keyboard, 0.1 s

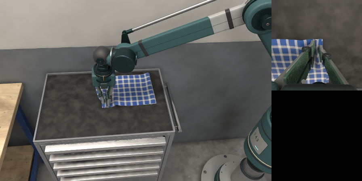R -121 987 814, 0 100 0, -99 0 -10, 14. Camera 1014, 3 74 67, 100 -4 0

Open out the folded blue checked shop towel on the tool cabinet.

> d1 w1 x7
